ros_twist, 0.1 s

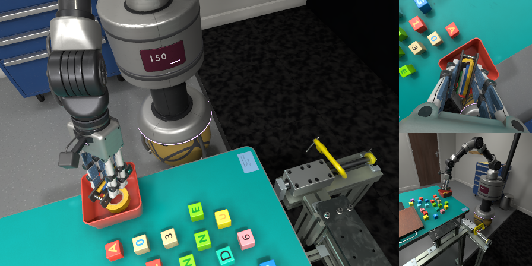R 614 -206 861, 17 -15 -97, -69 -72 -1, 35. Camera 976 -59 1405, -61 11 -79, 28 96 -8

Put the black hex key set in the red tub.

twist: {linear: {x: 0.000, y: -0.010, z: -0.003}, angular: {x: -0.03, y: 0.00, z: -0.06}}
gripper: {position: 0.025}
